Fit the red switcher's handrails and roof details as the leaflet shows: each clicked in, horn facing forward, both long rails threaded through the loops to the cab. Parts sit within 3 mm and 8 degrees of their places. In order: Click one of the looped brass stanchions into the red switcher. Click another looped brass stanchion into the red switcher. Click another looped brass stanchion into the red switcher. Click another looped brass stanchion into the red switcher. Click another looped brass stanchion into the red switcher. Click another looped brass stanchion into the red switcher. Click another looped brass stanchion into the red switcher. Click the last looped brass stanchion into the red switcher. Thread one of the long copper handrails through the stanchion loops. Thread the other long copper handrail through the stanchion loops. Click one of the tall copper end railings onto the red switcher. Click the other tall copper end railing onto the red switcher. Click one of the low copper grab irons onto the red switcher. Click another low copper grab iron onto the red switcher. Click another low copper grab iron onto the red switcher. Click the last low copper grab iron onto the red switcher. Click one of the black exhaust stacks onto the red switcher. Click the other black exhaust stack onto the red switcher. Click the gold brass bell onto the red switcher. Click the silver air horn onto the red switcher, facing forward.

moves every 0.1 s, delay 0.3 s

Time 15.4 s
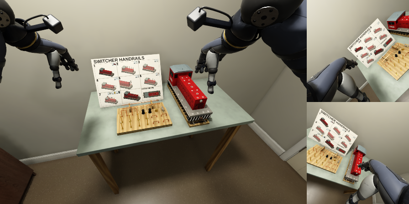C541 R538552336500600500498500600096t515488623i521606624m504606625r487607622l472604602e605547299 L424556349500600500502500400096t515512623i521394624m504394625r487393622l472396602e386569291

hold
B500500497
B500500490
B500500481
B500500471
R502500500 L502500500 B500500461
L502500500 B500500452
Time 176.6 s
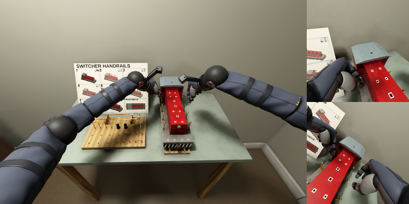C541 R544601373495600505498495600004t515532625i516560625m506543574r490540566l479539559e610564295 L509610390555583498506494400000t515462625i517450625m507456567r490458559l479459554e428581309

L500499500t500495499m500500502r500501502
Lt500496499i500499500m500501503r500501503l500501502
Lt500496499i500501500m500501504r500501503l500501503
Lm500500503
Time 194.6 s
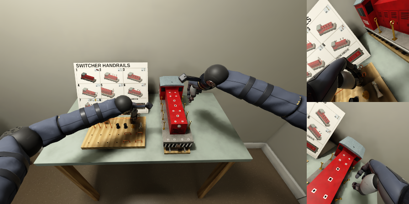C541 R544600373495600505498495600004t515532625i516560625m506543574r490540566l479539559e610563295 L472633369500600500502500400000t515459625i524448625m507449626r490458559l478459553e404583300

hold
hold
hold
hold
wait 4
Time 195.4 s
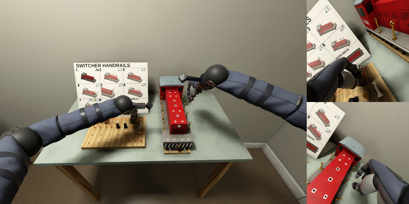C541 R543600373495600505498495600004t515532625i516560625m506543574r490540566l479539559e610563295 L472633369500600500502500400000t515459625i524448625m507449626r490458559l478459553e404583300

hold
hold
hold
hold
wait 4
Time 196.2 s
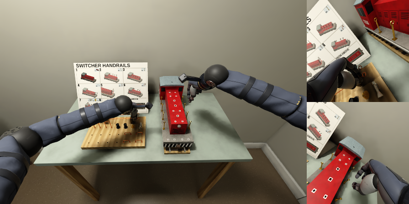C541 R543600373495600505498495600004t515532625i516560625m506543574r490540566l479539559e610563295 L472633369500600500502500400000t515459625i524448625m507449626r490458559l478459553e404583300

hold
hold
hold
hold
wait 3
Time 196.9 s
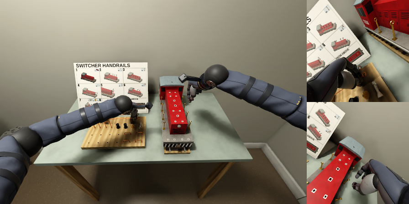C541 R543600373495600505498495600004t515532625i516560625m506543574r490540566l479539559e610563295 L472633369500600500502500400000t515459625i524448625m507449626r490458559l478459553e404583300

hold
hold
hold
Lm499504497
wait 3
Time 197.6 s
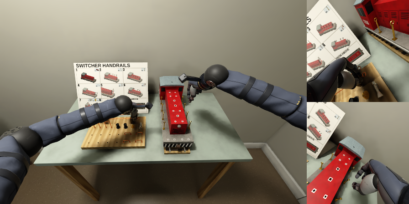C541 R543600373495600505498495600004t515532625i516560625m506543574r490540566l479539559e610563295 L472633369500600500502500400000t515459625i524448625m506449626r490458559l478459553e404583300

hold
hold
hold
hold
hold
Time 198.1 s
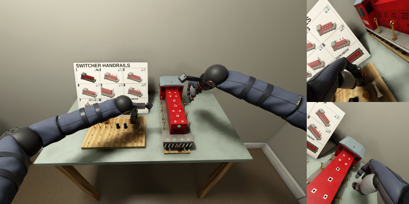C541 R543600373495600505498495600004t515532625i516560625m506543574r490540566l479539559e610563295 L473633369500600500502500400000t515459625i524448625m506449625r490458559l478459553e404583300

hold
hold
hold
hold
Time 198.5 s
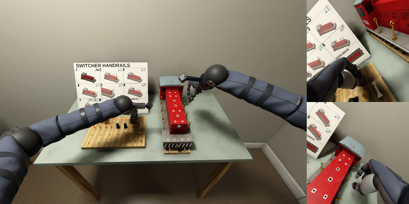C541 R543600373495600505498495600004t515532625i516560625m506543574r490540566l479539559e610563295 L473633369500600500502500400000t515459625i524448625m506449625r490458559l478459553e404583300

hold
Lt501492498m500503499
hold
hold
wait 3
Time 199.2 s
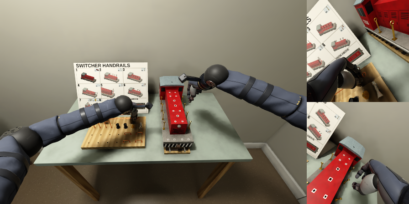C541 R543600373495600505498495600004t515532625i516560625m506543574r490540566l479539559e610563295 L473633369500600500502500400000t515459625i524448625m506449626r490458559l478459553e404583300

hold
hold
hold
hold
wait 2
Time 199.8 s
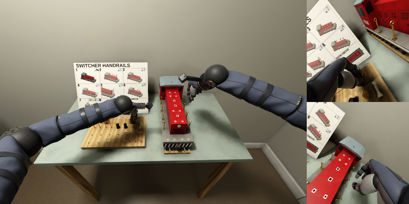C541 R543600373495600505498495600004t515532625i516560625m506543574r490540566l479539559e610563295 L473633369500600500502500400000t515459625i524448625m506449626r490458559l478459553e404583300

hold
hold
hold
hold
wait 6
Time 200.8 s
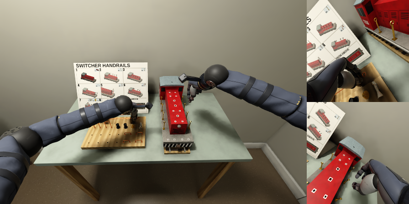C541 R543600373495600505498495600004t515532625i516560625m506543574r490540566l479539559e610563295 L473633369500600500502500400000t515459625i524448625m506449626r490458559l478459553e404583300

hold
hold
hold
hold
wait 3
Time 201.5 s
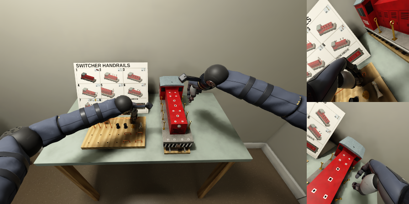C541 R543600373495600505498495600004t515532625i516560625m506543574r490540566l479539559e610563295 L473633369500600500502500400000t515459625i524448625m506449626r490458559l478459553e404583300

hold
hold
hold
hold
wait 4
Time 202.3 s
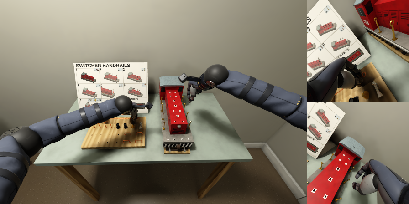C541 R543600373495600505498495600004t515532625i516560625m506543574r490540566l479539559e610563295 L473633369500600500502500400000t515459625i524448625m506449626r490458559l478459553e404583300

hold
hold
hold
hold
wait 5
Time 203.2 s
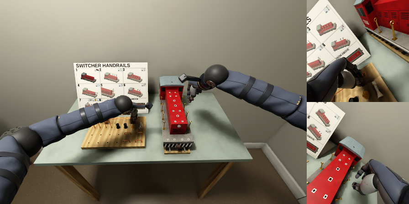C541 R543600373495600505498495600004t515532625i516560625m506543574r490540566l479539559e610563295 L473633369500600500502500400000t515459625i524448625m506449626r490458559l478459553e404583300

hold
hold
hold
hold
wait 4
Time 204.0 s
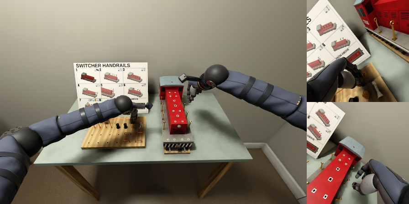C541 R543600373495600505498495600004t515532625i516560625m506543574r490540566l479539559e610563295 L473633369500600500502500400000t515459625i524448625m506449626r490458559l478459553e404583300

hold
hold
hold
hold
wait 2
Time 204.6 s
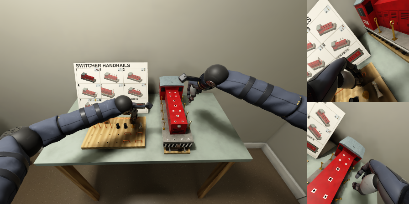C541 R543600373495600505498495600004t515532625i516560625m506543574r490540566l479539559e610563295 L473633369500600500502500400000t515459625i524448625m506449626r490458559l478459553e404583300

hold
hold
hold
hold
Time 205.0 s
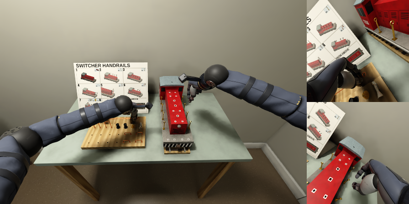C541 R543600373495600505498495600004t515532625i516560625m506543574r490540566l479539559e610563295 L473633369500600500502500400000t515459625i524448625m506449626r490458559l478459553e404583300

hold
hold
hold
hold
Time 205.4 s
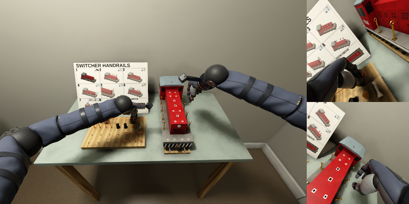C541 R543600373495600505498495600004t515532625i516560625m506543574r490540566l479539559e610563295 L473633369500600500502500400000t515459625i524448625m506449626r490458559l478459553e404583300

hold
hold
hold
hold
hold
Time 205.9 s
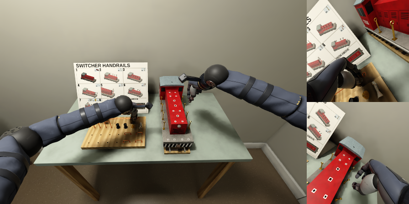C541 R543600373495600505498495600004t515532625i516560625m506543574r490540566l479539559e610563295 L473633369500600500502500400000t515459625i524448625m506449626r490458559l478459553e404583300

hold
hold
hold
hold
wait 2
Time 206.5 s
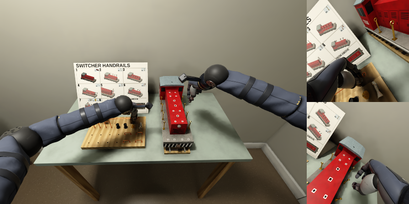C541 R543600373495600505498495600004t515532625i516560625m506543574r490540566l479539559e610563295 L473633369500600500502500400000t515459625i524448625m506449626r490458559l478459553e404583300

hold
hold
hold
hold
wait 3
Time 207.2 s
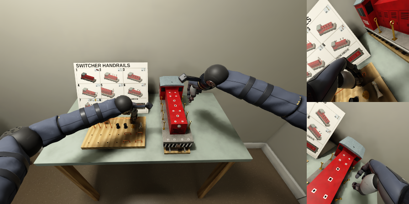C541 R543600373495600505498495600004t515532625i516560625m506543574r490540566l479539559e610563295 L473633369500600500502500400000t515459625i524448625m506449626r490458559l478459553e404583300

hold
hold
hold
hold
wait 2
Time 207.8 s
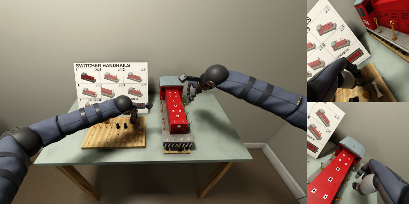C541 R543600373495600505498495600004t515532625i516560625m506543574r490540566l479539559e610563295 L473633369500600500502500400000t515459625i524448625m506449626r490458559l478459553e404583300

hold
hold
hold
hold
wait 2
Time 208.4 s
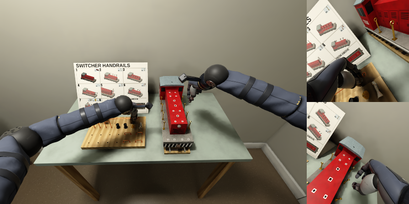C541 R543600373495600505498495600004t515532625i516560625m506543574r490540566l479539559e610563295 L473633369500600500502500400000t515459625i524448625m506449626r490458559l478459553e404583300

hold
hold
hold
hold
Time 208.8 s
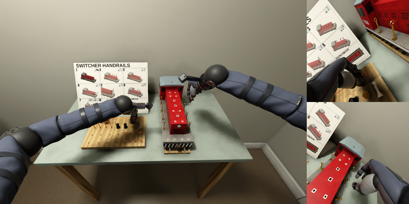C541 R543600373495600505498495600004t515532625i516560625m506543574r490540566l479539559e610563295 L473633369500600500502500400000t515459625i524448625m506449626r490458559l478459553e404583300

hold
hold
hold
hold
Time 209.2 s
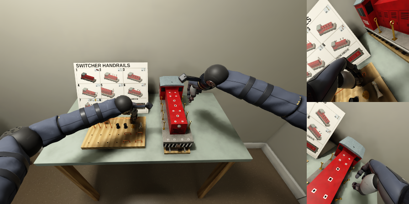C541 R543600373495600505498495600004t515532625i516560625m506543574r490540566l479539559e610563295 L473633369500600500502500400000t515459625i524448625m506449626r490458559l478459553e404583300

hold
hold
hold
hold
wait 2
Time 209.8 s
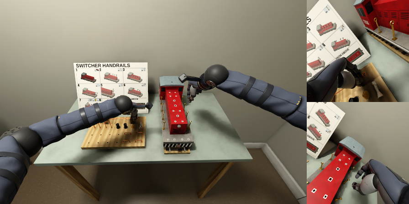C541 R543600373495600505498495600004t515532625i516560625m506543574r490540566l479539559e610563295 L473633369500600500502500400000t515459625i524448625m506449626r490458559l478459553e404583300

hold
hold
hold
hold
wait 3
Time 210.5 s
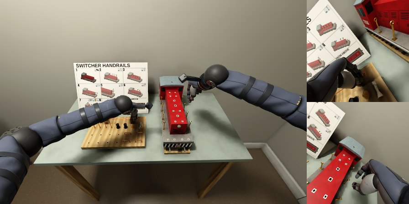C541 R543600373495600505498495600004t515532625i516560625m506543574r490540566l479539559e610563295 L473633369500600500502500400000t515459625i524448625m506449626r490458559l478459553e404583300

hold
hold
hold
hold
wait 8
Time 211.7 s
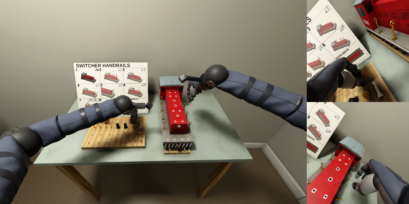C541 R543600373495600505498495600004t515532625i516560625m506543574r490540566l479539559e610563295 L473633369500600500502500400000t515459625i524448625m506449626r490458559l478459553e404583300

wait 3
L500498501
L500496501
L500494501e499493502
L500492500
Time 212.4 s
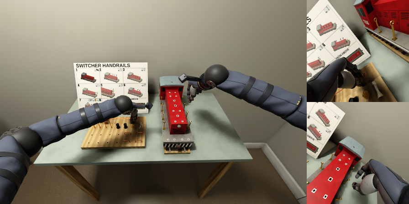C541 R543600373495600505498495600004t515532625i516560625m506543574r490540566l479539559e610563295 L473633369500600500502500400000t515459625i524448625m506449626r490458559l478459553e405583300

L500491499t500495498m500502499
L500490499l501501501
L500488500r500500501
L500487500
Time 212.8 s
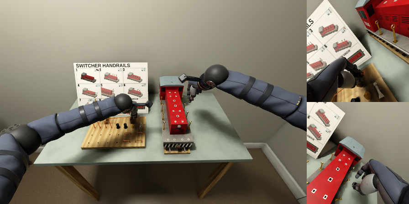C541 R544601373495600505498495600004t515532625i516560625m506543574r490540566l479539559e610563295 L473630369500600500502500400000t516457625i524448625m506449625r490458559l478459553e404581301

L500486500
L500486500
L500488500
L500490500
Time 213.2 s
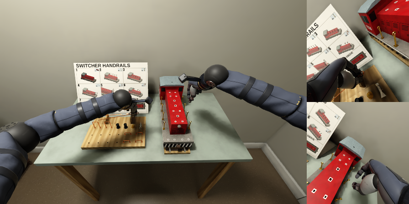C541 R544601373495600505498495600004t515532625i516560625m506543574r490540566l479539559e610563295 L473624369500600500502500400000t515457624i524448625m506449625r490459560l479460554e404578301

L500493500
hold
L500499500
hold
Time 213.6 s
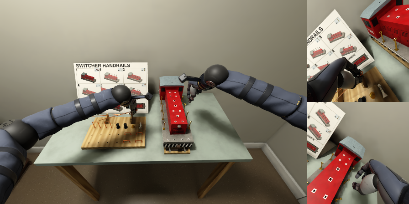C541 R544601373495600505498495600004t515532625i516560625m506543574r490540566l479539559e610563295 L473620370500600500502500400000t515457624i524448625m506449625r490459560l479460554e404577302

hold
hold
hold
hold
hold
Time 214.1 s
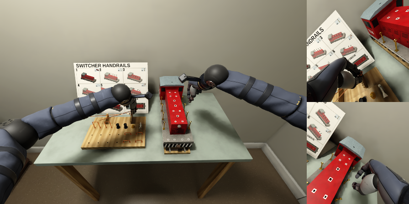C541 R544601373495600505498495600004t515532625i516560625m506543574r490540566l479539559e610563295 L473620370500600500502500400000t515457624i524448625m506449625r490459560l479460554e404576302

hold
hold
hold
hold
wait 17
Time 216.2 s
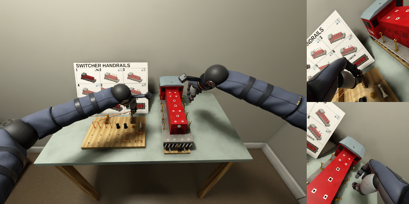C541 R544601373495600505498495600004t515532625i516560625m506543574r490540566l479539559e610563295 L473620370500600500502500400000t515457624i524448625m506449625r490459560l479460554e404577302

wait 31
L500503499
L499506499
L499510499
L500512500
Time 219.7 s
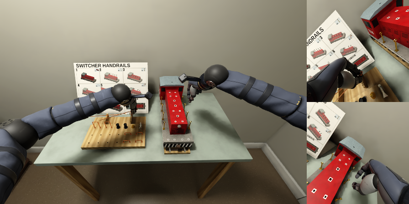C541 R544601373495600505498495600004t515532625i516560625m506543574r490540566l479539559e610563295 L473621369500600500502500400000t515457624i524448625m506449625r490459560l479460554e404577302

L501514500
L501515500
L500515500
L499513500
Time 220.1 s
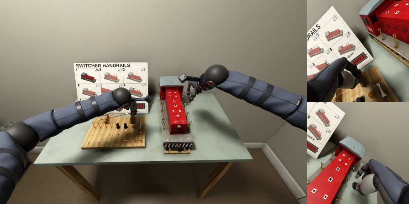C541 R544601373495600505498495600004t515532625i516560625m506543574r490540566l479539559e610563295 L473627369500600500502500400000t515457624i524448625m506449625r490459560l479460554e404579301

L499511500
L500509500e501500500
L500507500e500499501
L499505500e500501500
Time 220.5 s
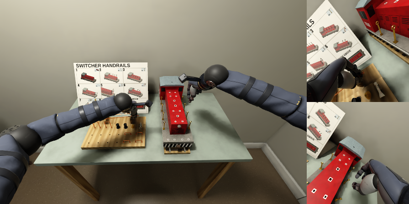C541 R544601373495600505498495600004t515532625i516560625m506543574r490540566l479539559e610563295 L472631369500600500502500400000t515457624i524448625m506449625r490459560l479460554e404582300

L499504500
L499503500t500496499
Lt500500499i500498500m500498500r500501502l500500501
R499500500 Lt500508500i501492500m500491500r500500502l500500503
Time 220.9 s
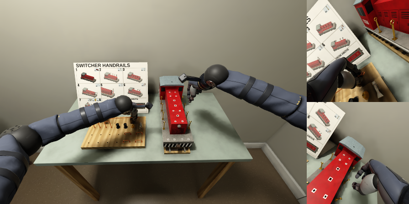C541 R543600373495600505498495600004t515532625i516560625m506543574r490540566l479539559e610563295 L472634370500600500502500400000t515457624i524448625m506449625r490459560l479460554e404582300

Lt500513500i501488501m500487500r500499504l500500503
Li500490500m500487500r500499503l500500503
Lm500490500r500500502
Lm499493501r500501501
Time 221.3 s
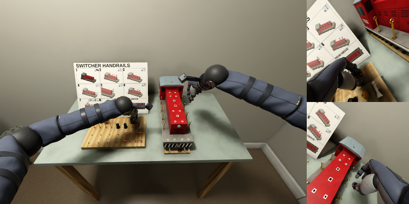C541 R543601373495600505498495600004t515532625i516560625m506543574r490540566l479539559e610563295 L472635369500600500502500400007t515464624i524441625m507442625r490459563l479460557e404583300

R501500500 Lr500501501l500501501
hold
R500500500 Lr500501501
L499499500m499500500
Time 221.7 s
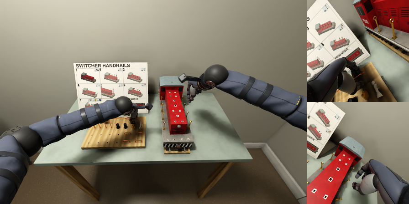C541 R544601373495600505498495600004t515532625i516560625m506543574r490540566l479539559e610563295 L473635369500600500502500400021t515471624i524435625m506433625r490459565l479461559e404583300

L499496500
L499492500m500501500
L499487500
L499484500m500502500
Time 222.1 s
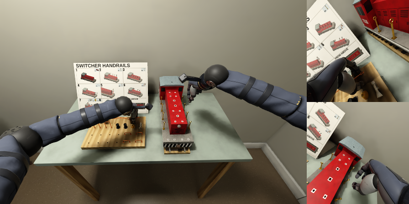C541 R544601373495600505498495600004t515532625i516560625m506543574r490540566l479539559e610563295 L473634369500600500502500400022t515471624i524435625m506433625r490460566l479461559e404582300

L499483500
L499483500
L493482499m500501500
L486483499
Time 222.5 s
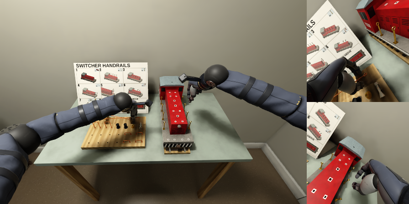C541 R544601373495600505498495600004t515532625i516560625m506543574r490540566l479539559e610563295 L472628369500600500502500400021t515471624i524435625m506434625r490460566l479461559e404580301

L482487500
L481492500
L486495500
L491498500
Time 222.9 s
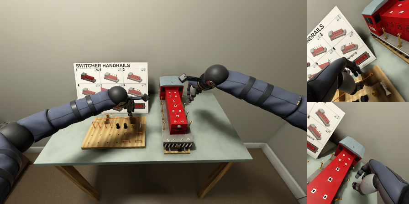C541 R544601373495600505498495600004t515532625i516560625m506543574r490540566l479539559e610563295 L467621369500600500502500400020t515471624i524435625m506435625r490460566l479461559e400577299

hold
L499500499
hold
hold
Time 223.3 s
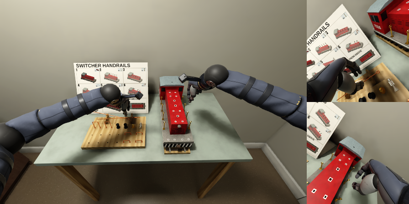C541 R544601373495600505498495600004t515532625i516560625m506543574r490540566l479539559e610563295 L463620369500600500502500400020t515471624i524435625m506435625r490460566l479461559e397576298

hold
Lt499505501i499494502m500503498
Lt499517502i497481503m499515486
Lt500531501i496469501m499521468
Lt500534498i493468497m500516457
Lt500525496i494479495m501506469
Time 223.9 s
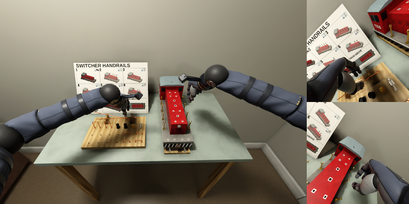C541 R544601373495600505498495600004t515532625i516560625m506543574r490540566l479539559e610563295 L463620369500600500502500400028t515477626i523427628m506441621r490460566l479461559e397576298

Lm501501486
Lm501500495
Lm500499496
Lt501497501i500504500
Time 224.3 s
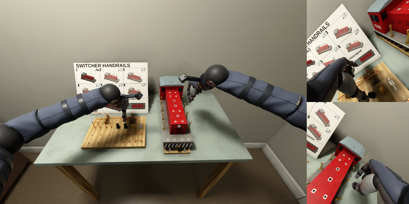C541 R544601373495600505498495600004t515532625i516560625m506543574r490540566l479539559e610563295 L463620369500600500502500400069t515512623i516398625m506457578r490460566l479461559e397576298

L500501500t501488501i500512500
L499502500t500489501
L499503500t500489500i500506498
L499504501t500491495i500508487
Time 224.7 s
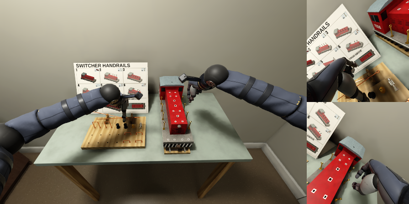C541 R544601373495600505498495600004t515532625i516560625m506543574r490540566l479539559e610563295 L463620369500600500502500400057t515504625i515408627m506456574r490460566l479461559e397576298

L499505501t500488488i500511482
L499506500t501488483i501510485e499499500
L499506500t501490487i501509494
L499505501t501488493i501510499
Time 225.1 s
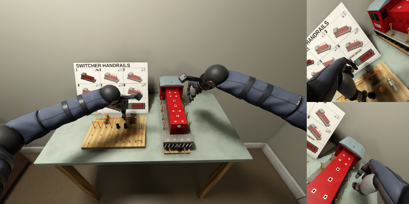C541 R544601373495600505498495600004t515532625i516560625m506543574r490540566l479539559e610563295 L462622369500600500502500400036t516489616i516421611m506456574r490460566l479461559e397577297

L499504501t501490498i502512500
L499504500t501489500i501510500
L499504500t501493500i501505500
L499503500t500495500i500503500
